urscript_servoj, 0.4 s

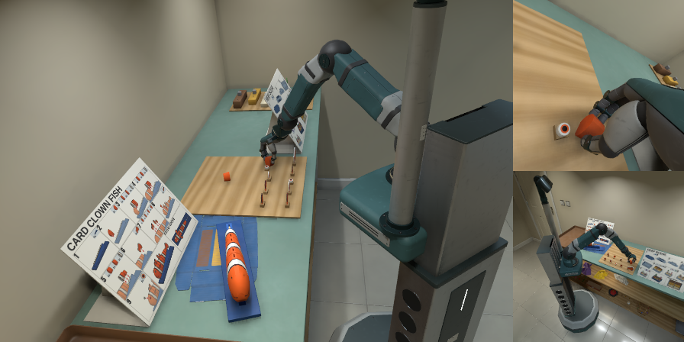R joints -8 52 93 -2 2, 689 109 858, 0 2 -100, 99 12 0, 27, tips 15 25 124, 24 67 125, 7 67 125. Torso joints 673. Base. Camera -523 738 1637, 77 -36 -52, -47 -88 -9
servoj([-0.1466, 0.9106, 1.6200, -0.0349, 0.0314])
rq_move(183)
set_thumb([0.015, 0.025, 0.124])
set_index([0.024, 0.067, 0.125])
set_middle([0.007, 0.067, 0.125])
set_torso([0.673])
set_base([0.000, 0.000, 0.0000])

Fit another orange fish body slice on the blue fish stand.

servoj([-0.1571, 0.9180, 1.6139, -0.0472, -0.1587])
rq_move(222)
set_thumb([0.015, 0.029, 0.123])
set_index([0.024, 0.064, 0.124])
set_middle([0.006, 0.065, 0.125])
set_base([0.000, 0.000, -0.0001])
